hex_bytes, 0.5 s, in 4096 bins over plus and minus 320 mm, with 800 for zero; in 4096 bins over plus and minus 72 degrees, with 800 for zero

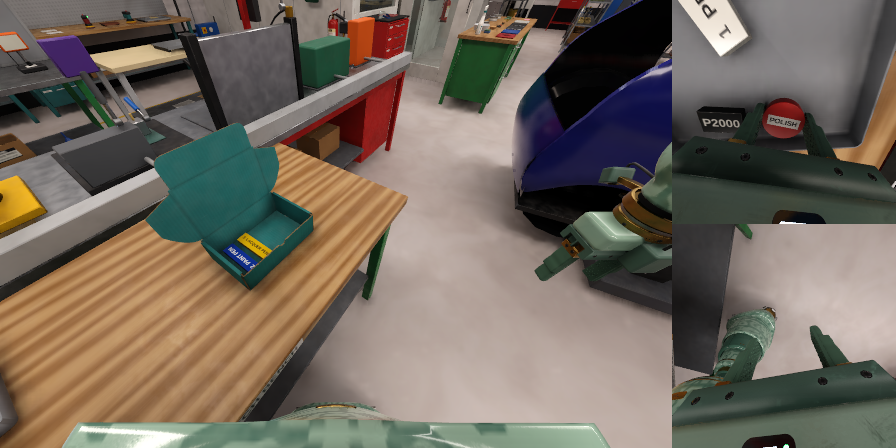R 382 329 187, 1 100 1, 100 -1 -1, 70. L -752 543 67, 1 100 1, -62 0 78, 53. Base. Head 0 48. Camera 561, 0 75 66, 100 0 0

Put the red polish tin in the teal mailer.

8008008008008008005C863F7C861D8067FD92D900800800800800800
